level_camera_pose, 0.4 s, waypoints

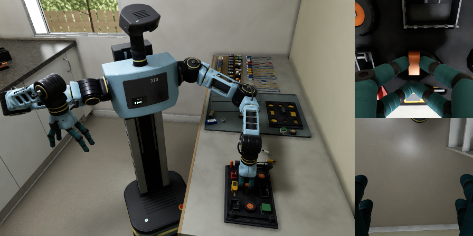R -399 562 672, 0 100 0, 97 0 -24, 112, tips 19 -66 131, 19 66 131, -19 66 131, -19 -66 131. L 236 841 697, 0 100 0, -19 0 -98, 8, tips 19 12 131, 19 -12 130, -19 -6 128, -19 6 128. Base. Camera 881, -3 58 82, 100 5 0
R400640418500600500597500476112t500500500i500500500m500500500r500500500 L559710424500600500481500402008t500500500i500500500m500500500r500500500 B500500500

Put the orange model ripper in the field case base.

L559711424500600500481500402000t500491496i500514494m500509496r500491496
